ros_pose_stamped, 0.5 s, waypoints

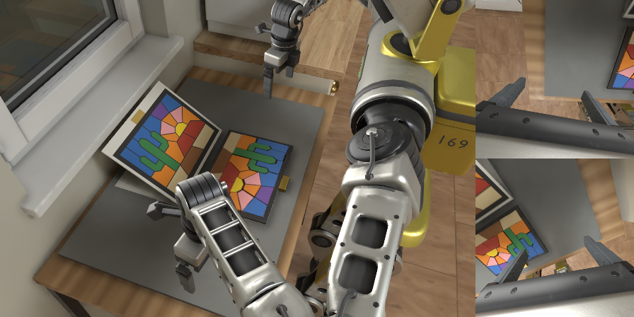R 309 -219 182, 1 0 -100, -26 -96 -1, 110. L 296 341 170, 1 0 -100, -18 -98 0, 110. Base. Camera 132 637 839, 22 -63 -75, -94 -33 0
right_pose: {position: {x: 0.3095, y: -0.2186, z: 0.1817}, orientation: {x: -0.991, y: 0.132, z: -0.003, w: 0.002}}
right_gripper: {position: 0.1096}
left_pose: {position: {x: 0.2958, y: 0.3410, z: 0.1703}, orientation: {x: 0.996, y: -0.089, z: 0.004, w: 0.001}}
left_gripper: {position: 0.1100}
base: {forward: 0.0000, left: 0.0000, turn_left: 0.000}

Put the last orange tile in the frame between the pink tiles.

finished: true
